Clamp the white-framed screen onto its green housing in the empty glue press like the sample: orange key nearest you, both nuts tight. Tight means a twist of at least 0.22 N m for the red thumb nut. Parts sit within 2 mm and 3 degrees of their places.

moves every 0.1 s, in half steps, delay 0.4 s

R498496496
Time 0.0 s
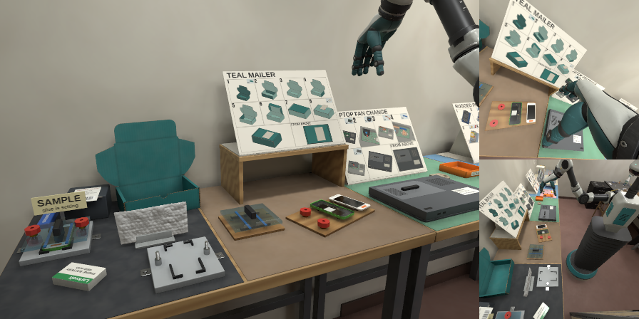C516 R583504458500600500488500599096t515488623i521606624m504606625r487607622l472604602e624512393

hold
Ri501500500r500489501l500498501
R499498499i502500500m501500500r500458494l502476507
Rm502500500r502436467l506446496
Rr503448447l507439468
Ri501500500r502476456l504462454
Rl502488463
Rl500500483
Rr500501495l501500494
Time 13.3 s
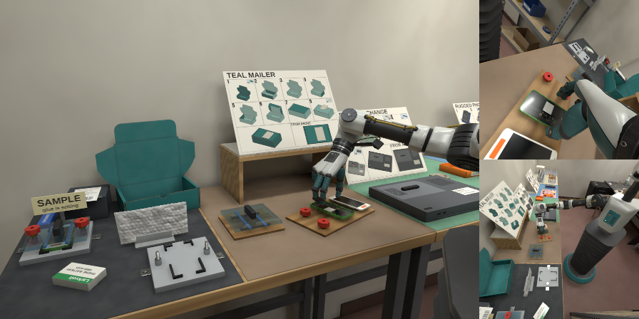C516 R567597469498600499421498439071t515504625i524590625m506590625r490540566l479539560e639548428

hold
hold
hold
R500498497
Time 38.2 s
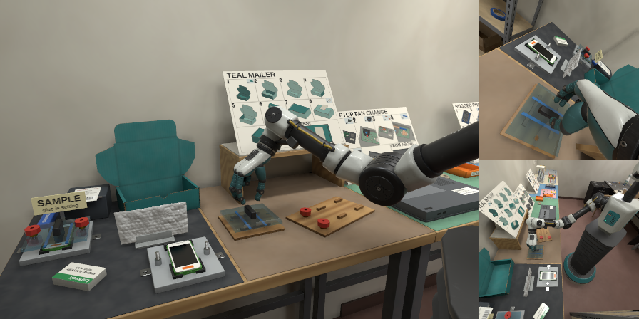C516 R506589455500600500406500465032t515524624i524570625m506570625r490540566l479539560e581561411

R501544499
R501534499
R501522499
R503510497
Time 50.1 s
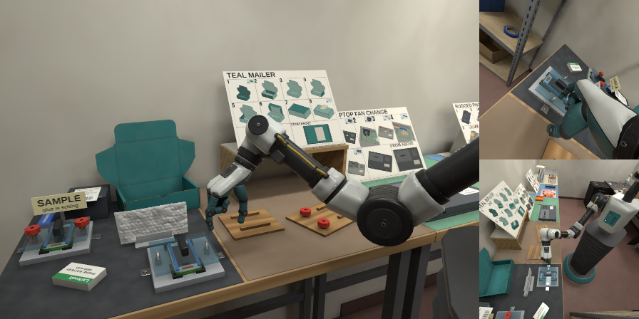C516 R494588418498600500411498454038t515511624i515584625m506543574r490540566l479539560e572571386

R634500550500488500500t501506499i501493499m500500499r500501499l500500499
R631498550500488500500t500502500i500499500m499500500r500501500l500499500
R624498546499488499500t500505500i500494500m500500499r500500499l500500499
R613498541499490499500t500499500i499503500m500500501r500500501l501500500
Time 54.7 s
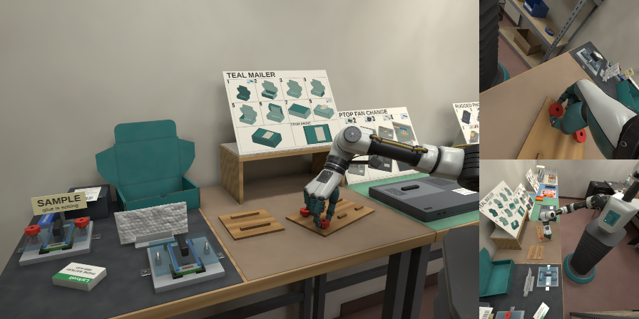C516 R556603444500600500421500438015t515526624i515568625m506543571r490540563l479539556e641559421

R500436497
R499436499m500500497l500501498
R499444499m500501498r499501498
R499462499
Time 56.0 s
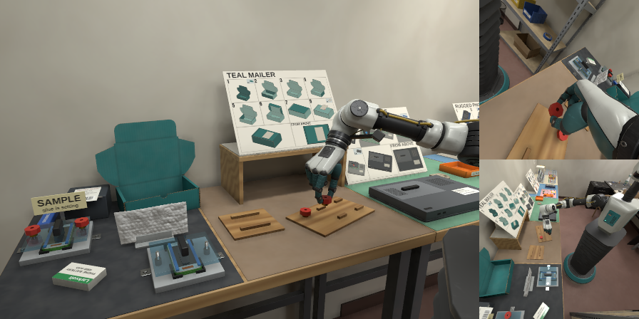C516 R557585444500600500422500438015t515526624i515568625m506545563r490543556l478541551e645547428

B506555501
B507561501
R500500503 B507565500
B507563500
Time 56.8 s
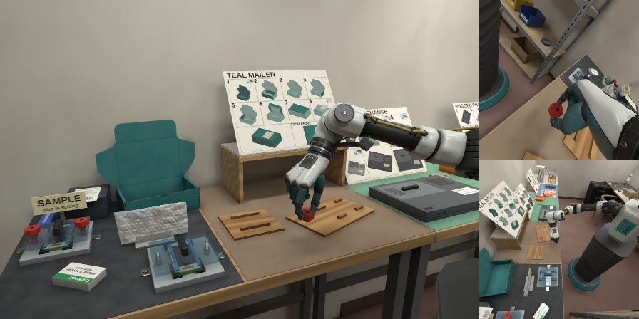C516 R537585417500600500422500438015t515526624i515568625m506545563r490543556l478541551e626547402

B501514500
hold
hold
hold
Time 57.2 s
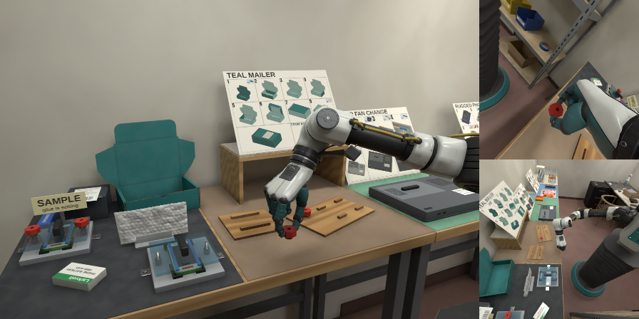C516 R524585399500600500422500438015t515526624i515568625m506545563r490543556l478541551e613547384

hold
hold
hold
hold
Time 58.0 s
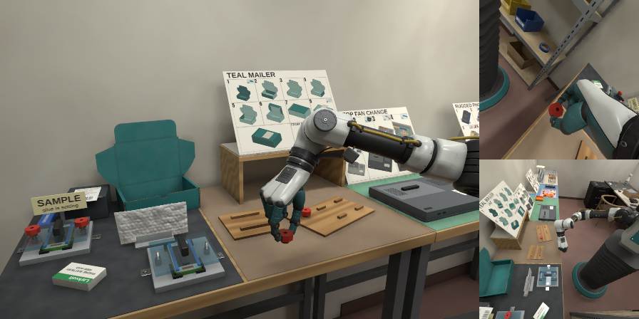C516 R523585396500600500422500437015t515526624i515568625m506545563r490543556l478541551e611547381

R377498507500536500500
R366498508501540499500
R363500508501542499500
R363502505503544500500
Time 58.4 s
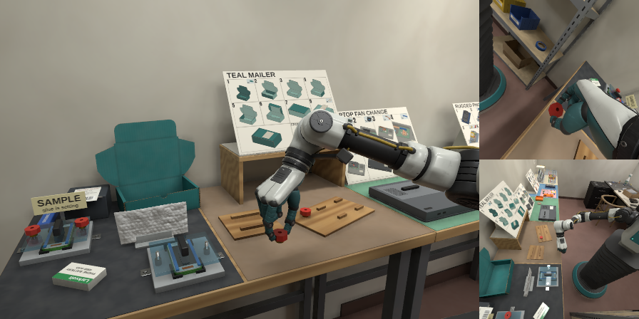C516 R518585397500600500418500442015t515526624i515568625m506545563r490543556l478541551e604554378

R363502505503544500500
R363500505503544500500
R364496506503542500500
R377498507504538501500
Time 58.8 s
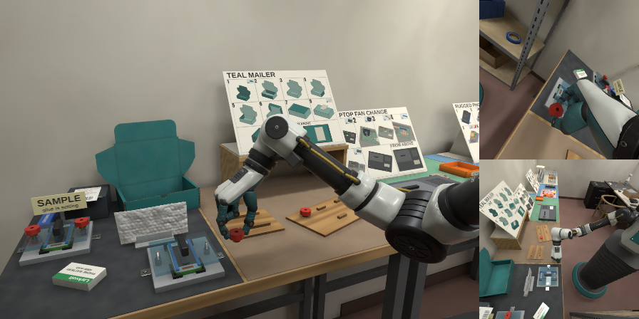C516 R494586400500600499407500464015t515526624i515568625m506545563r490543556l478541551e573569367

R398500505504532501500
R438510504504520501500
R472518501501510501500
R494520500501504501500
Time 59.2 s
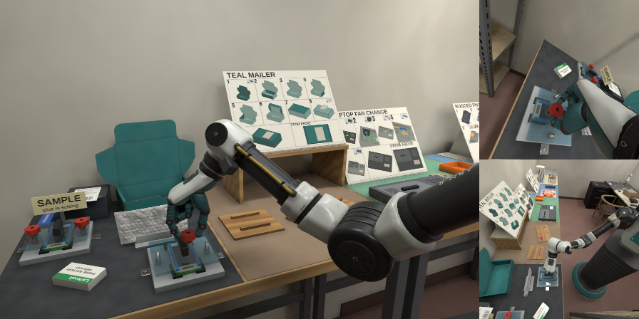C516 R468586401501600498400500491015t515526624i515568625m506545563r490543556l478541551e546566356

R499512499
R499504499
R500500497
R500498497
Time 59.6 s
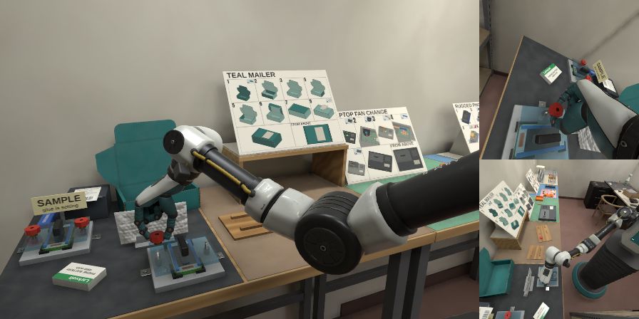C516 R454588402500600499400500506015t515526624i515568625m506545563r490543556l478541551e534560352

hold
hold
hold
hold
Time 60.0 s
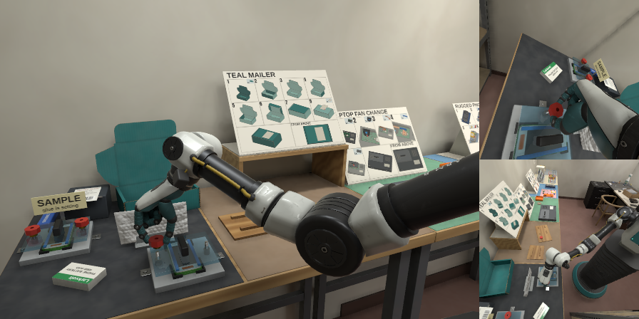C516 R453591403500600500400500507015t515526624i515568625m506545563r490543556l478541551e534560351

hold
R503496497
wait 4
R500500494
R500504492
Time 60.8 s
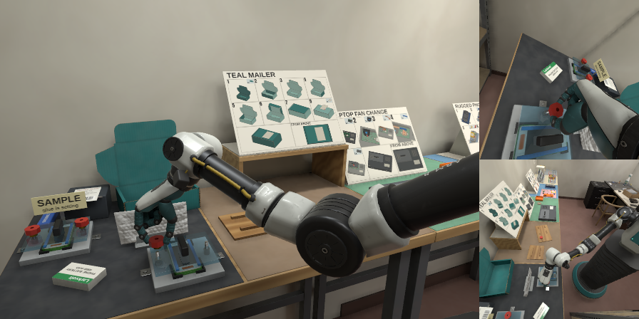C516 R453591403500600500400500507015t515526624i515568625m506545563r490543556l478541551e535561351

R500506492
R501504496
R503502497
R503504497
R500504497
R500504497
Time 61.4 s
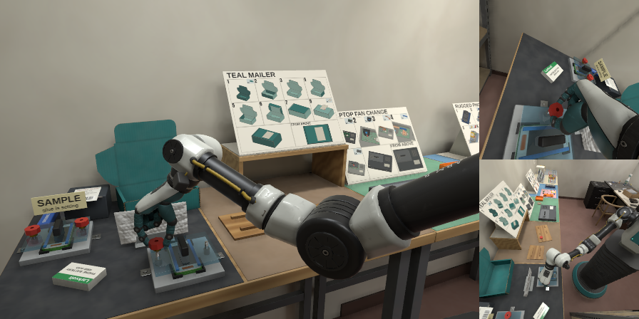C516 R453592402500600500400500507015t515526624i515568625m506545563r490543556l478541551e535561351

R500504497
R501504499
R501504499
R501502499
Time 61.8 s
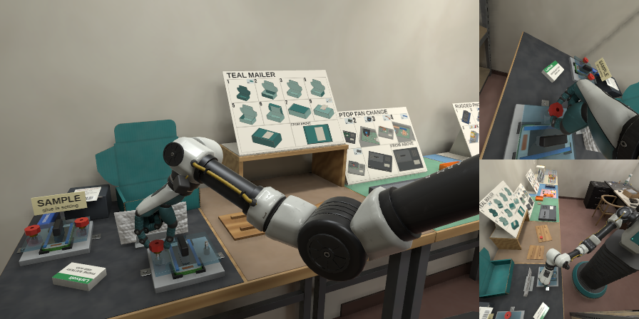C516 R453593402500600500400500507015t515527624i515568625m506545563r490543556l478541551e535562350

R501496499
hold
hold
hold
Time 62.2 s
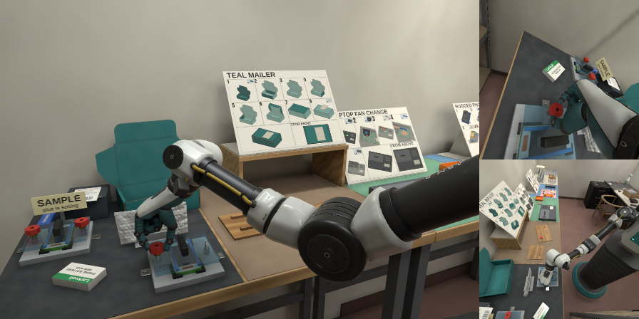C516 R453594402500600500400500507015t515526624i515568625m506545563r490543556l478541551e535562350

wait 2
R501498499500540500500
R501498499500580500500t501516496i502484496
R501498496500604500500t501519495i503482495
R500496497501600499500t501515496i502486496
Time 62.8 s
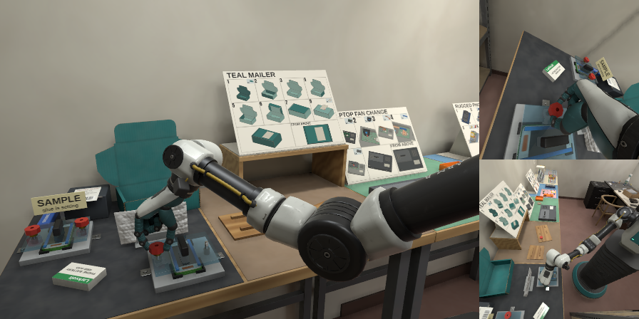C516 R453594402500600500400500507015t516526624i515568625m506545563r490543556l478541551e535562350

R500496497503568500500t500505499i500495499
R500496497503532500500t501498500i499501500
Ri500502500
hold
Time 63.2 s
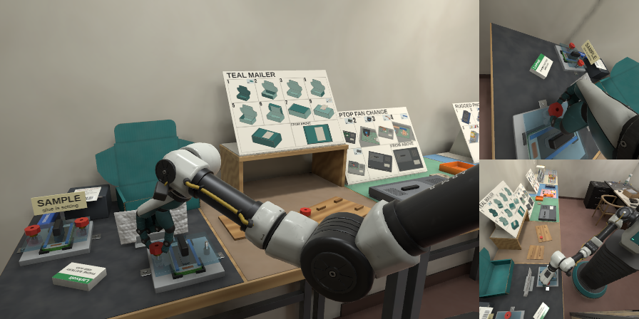C516 R453594402500600499411500545015t516527624i515567625m506545563r490543556l478541551e534566343

hold
R498496493
R494498472
R493498455
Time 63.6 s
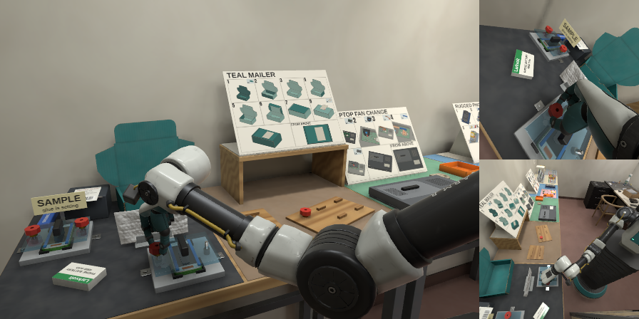C516 R453594402500600500429500570018t515524624i515569625m506545563r490543556l478541551e532566338

R504498476
R522498512
R545496531i500495499
R555498530i499494499
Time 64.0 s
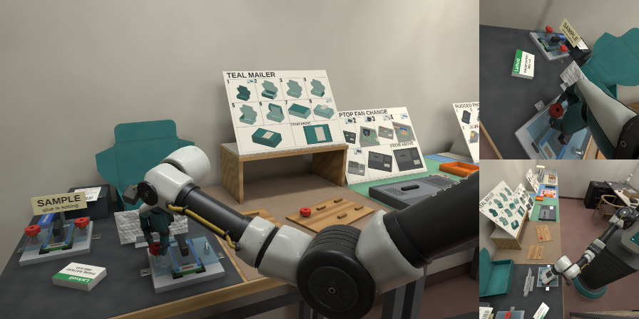C516 R453594401500600500428500570019t516524624i515570625m506545563r490543556l478541551e532567337

R524500533i499490498
R475500535i501489498
R451496511t500499500m500500501
R454496476i500501501m500499505r500499502l500499501
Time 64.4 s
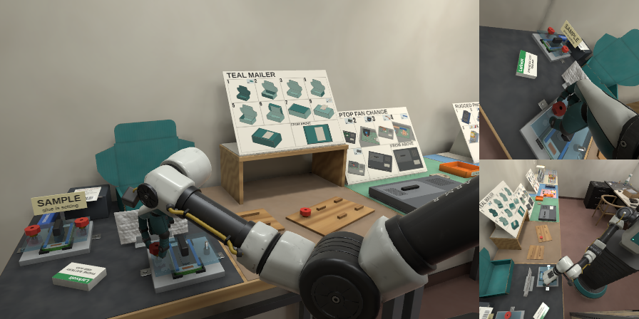C516 R455594400499600500428499569022t516524624i516577626m506545563r490543556l478541551e534568336

R454496462t500499500i500504501m500498507r500498506l500498505
R450496466m500499505r500498506
R482498464t507506500
R526500461t505509500m500500501l501500502
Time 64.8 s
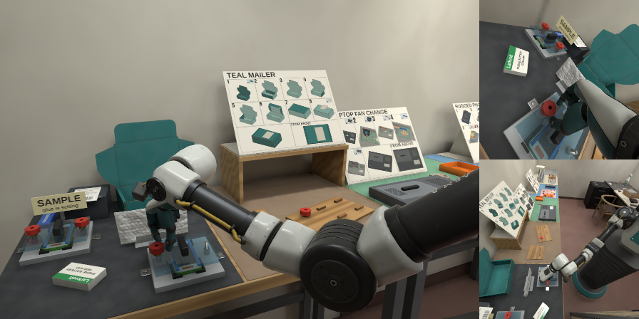C516 R455595406500600500428500570017t515524624i515566624m506545563r490543556l478541551e532565341

R549498486t502504500i500501501m500500502r500500501
R544492520t499500500m500500503r500500502l501500502
R546492533m500500503r500499503
R552496527r500500502l500500502
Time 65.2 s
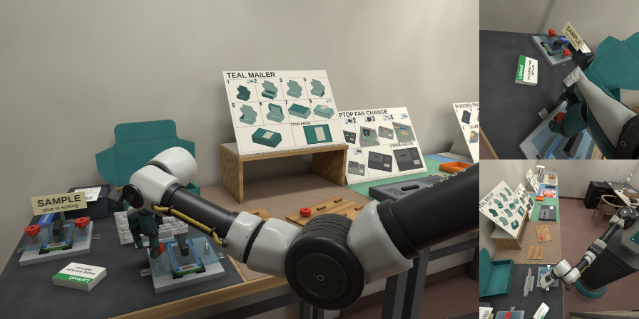C516 R447595400500600500428500570022t515520624i515570625m506544569r490541562l478539555e528562337

R521498531i499494499r500499501
R477498536i499493499
R452496513m500500501
R456500477i500499500r500500501l500500501
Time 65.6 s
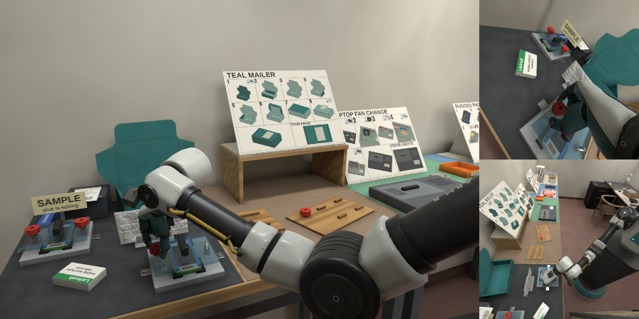C516 R455595400499600500428499570022t516523624i516576626m506544572r490541564l479539557e533568336

R454500462i500501500
R450498469
R481498465t507507500
R526498461t507511500
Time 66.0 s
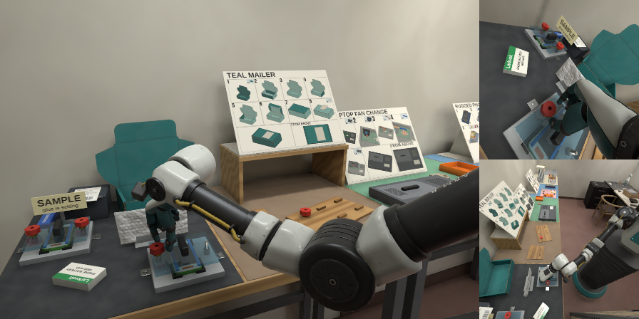C516 R454595406500600500428500570020t515522624i515570625m507543573r490540565l479539559e532565341

R549498483t503507500
R549494519t500501500
R549494533
R554496527t498498500
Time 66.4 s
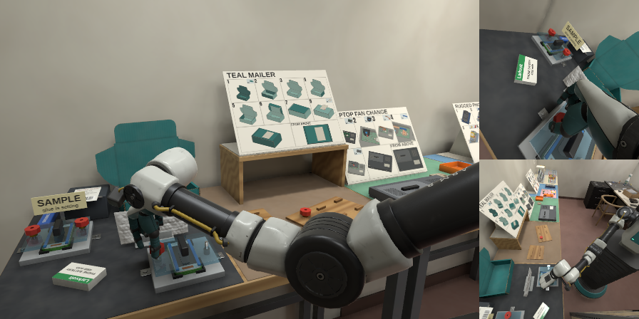C516 R447595400500600500428500570025t514518625i515571625m507543574r490540566l478539559e528562337

R518496531i500494499
R471496536i500494499
R448494511i500498500
R455496474i500500501
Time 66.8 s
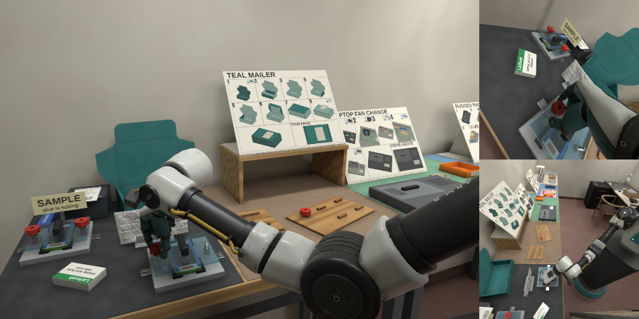C516 R455595401499600500428499570021t516524624i515576626m507543574r490540566l478539559e534569337

R455498460i500501500
R450496466t505502500
R481496462t507507500
R524496457t507511499
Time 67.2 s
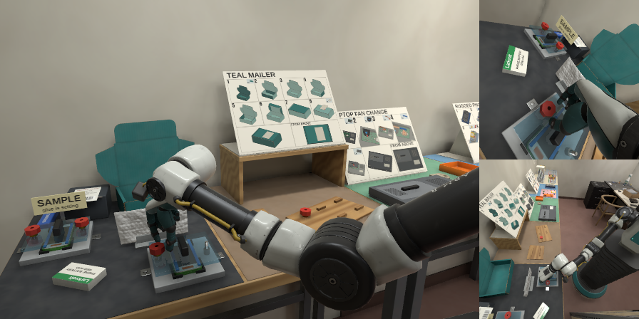C516 R454595407500600500428500570020t515522625i515571625m507543574r490540566l478539559e532565341

R549498480
R547494517t500501500
R549494530t498499500
R552496527t498498500i499496500
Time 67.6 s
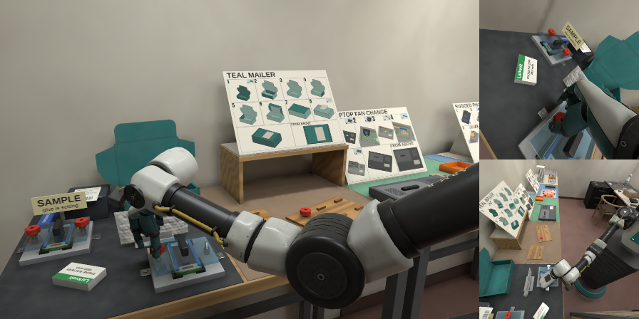C516 R447595400500600500428500570024t514518625i515571625m507543574r490540566l478539559e528562337

R518498531i500493500
R473498537i501491499
R451496514i501496499
R457496476i500500499
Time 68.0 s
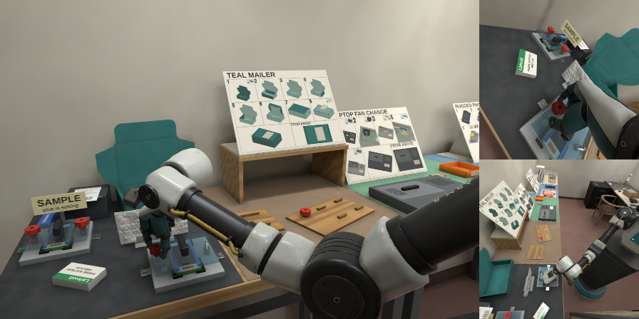C516 R455595400499600500428499570022t516524624i515577626m507543574r490540566l478539559e534569336

R457496462i500502500
R452494466
R483496462t507506501
R529498455t506509500
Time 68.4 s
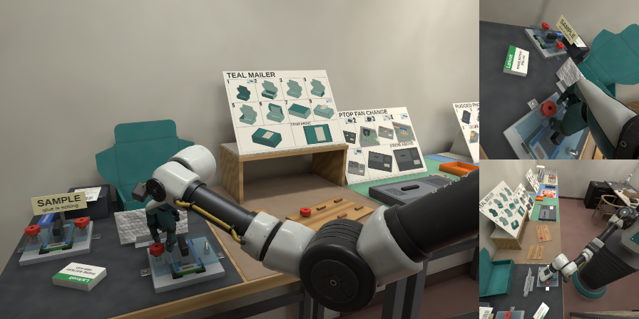C516 R454595406500600500428500570019t515522624i515569625m507543574r490540566l478539559e532565341

R550500482t502505500
R546496519t499501500
R546496533t498499500
R553498531
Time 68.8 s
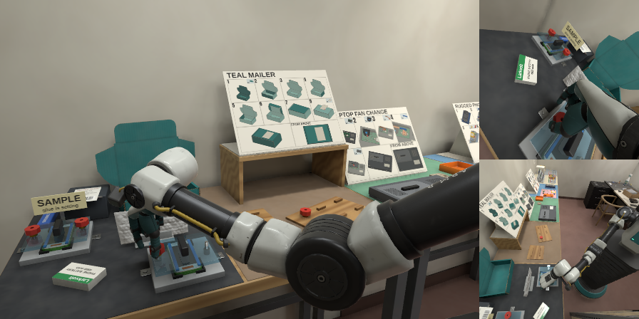C516 R448595400500600500428500570023t514519625i516571625m507543574r490540566l478539559e528563337

R521496533i498492500
R474494536i499490500
R451492511i500495500
R454498476i501500500
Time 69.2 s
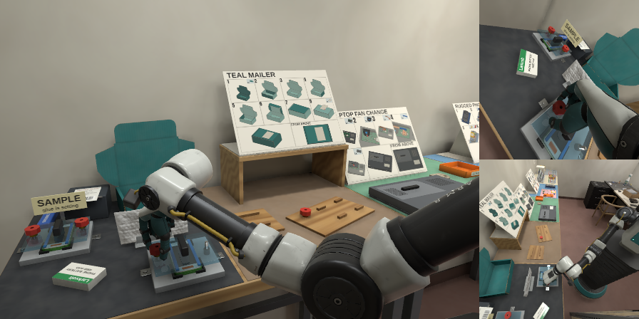C516 R455595400499600500428499569023t516523625i516578626m507543574r490540566l478539559e534569336

R452498463i500502500
R448496470t504502500i500502500
R482496467t506506500
R529500461t505509499
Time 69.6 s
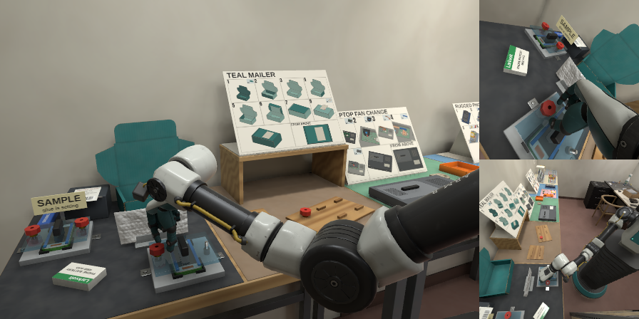C516 R455595406500600500428500570019t515522625i515569626m507543574r490540566l478539559e533565341

R553500484
R549496519t500501500
R546492533t499499500
R554494524
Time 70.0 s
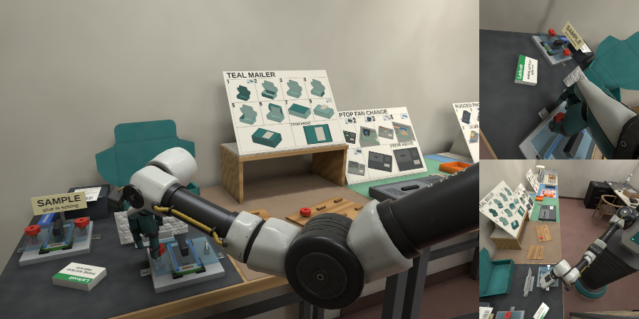C516 R447595400500600500428500570024t514519625i515571626m507543574r490540566l478539559e528562337

R544494509t499499500i499493499
Ri500492499
Ri500496499
Ri501500500
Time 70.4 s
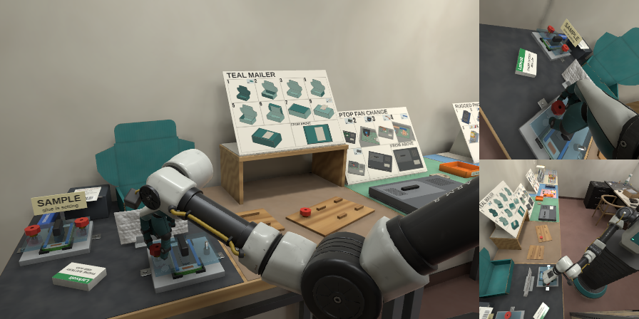C516 R455595400499600500428499570022t516523624i516577626m507543574r490540566l478539559e534569336

Ri500501500
R501498499
R499498501
R475496520i500501500
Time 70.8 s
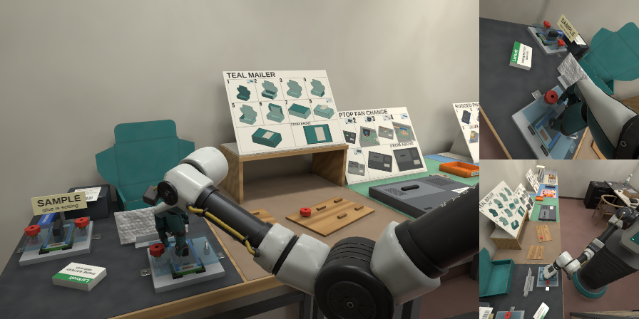C516 R461595402500600500428500570020t515522624i515570625m507543574r490540566l478539559e538571337

R450496535
R447496513
R457498476
R457498462
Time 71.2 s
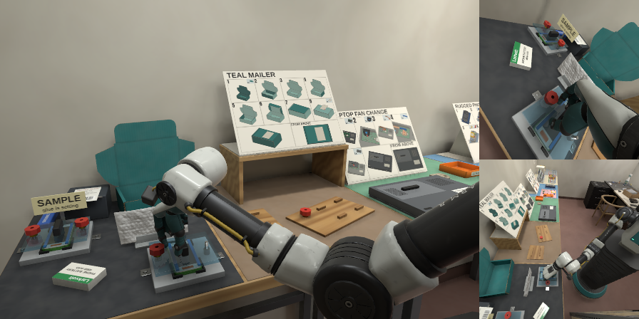C516 R461595402500600500428500570020t515522624i515571625m507543574r490540566l478539559e538571338

R452496466
R482496461t508507500
R523498456t508512499
R548500479t504508499
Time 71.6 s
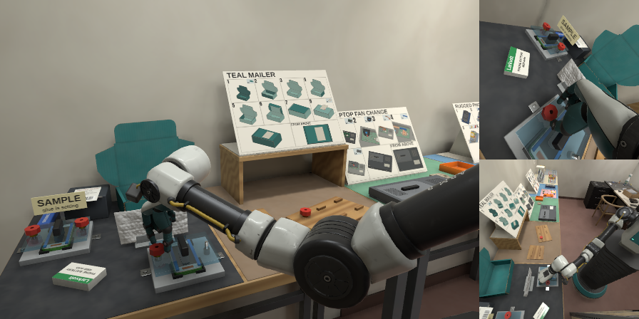C516 R453595405501600500428500570023t510520624i515572625m507543574r490540566l478539559e531564340

R546496516t500501500
R549496530t498498500
R554498527i499497500
R521498531i499493499
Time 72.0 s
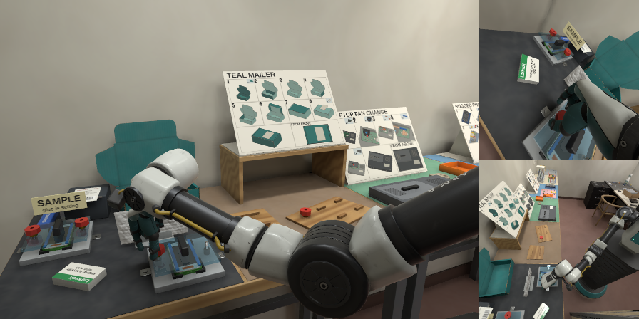C516 R449596398500600500428500570021t516522624i515572625m507543574r490540566l478539559e530565335

R476496537i500491499
R451494514
R457496478i500499500
R455496463i500501500
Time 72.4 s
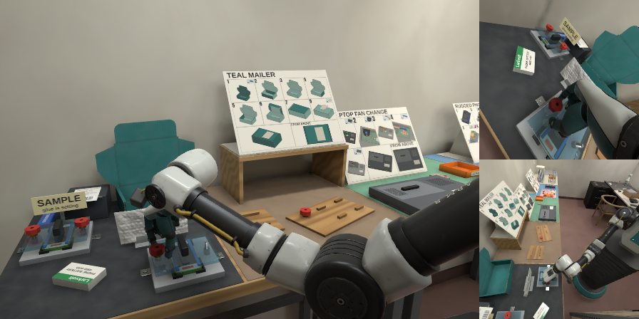C516 R458596401499600501428499570023t516523624i515578626m507543574r490540566l478539559e536570337

R452494469
R484494465t506506500
R527496460t505510500
R549498483t502506500
